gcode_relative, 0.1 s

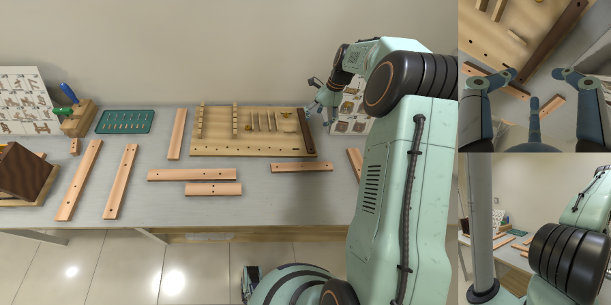R 615 -122 148, -1 1 -100, 15 -99 -1, 65, tips 0 -41 147, 35 20 146, -34 20 146. Base. Camera 40 213 742, 54 3 -84, 5 -100 0

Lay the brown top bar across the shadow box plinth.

G91 G1 X7.8 Y-0.5 Z-16.1 A0.1 B0.0 C-1.0 S66.7
